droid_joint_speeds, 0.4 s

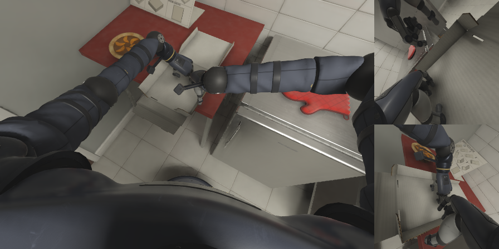R joints 79 17 -109 102 36 -59 79, 491 45 945, 0 0 -100, 89 45 0, 44, tips 15 4 125, 15 82 116, 6 44 74, -10 40 66, -21 39 59. L joints 49 15 -43 43 80 -72 -102, 620 117 860, 21 -6 -97, 23 97 -1, 29, tips 16 -17 107, 16 -77 107, 6 -44 74, -10 -40 66, -22 -39 59. Torso joints 811. Base. Head 11 66. Camera 103 10 1499, 40 8 -91, 18 -98 0

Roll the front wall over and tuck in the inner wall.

[0.14, 0.00, -0.07, -0.69, 1.16, 0.40, -1.60, 0.68, 0.003, 0.034, -0.039, 0.000, -0.005, -0.007, 0.000, 0.000, 0.000, 0.000, 0.000, 0.000, 0.000, 0.000, 0.000, 0.00, 0.00, 0.00, 0.00, 0.00, 0.00, 0.00, 0.60, 0.000, 0.000, 0.000, 0.000, 0.000, 0.000, 0.000, 0.000, 0.000, 0.000, 0.000, 0.000, 0.000, 0.000, 0.000, 0.000, 0.000, 0.000, 0.000, 0.00, 0.00]
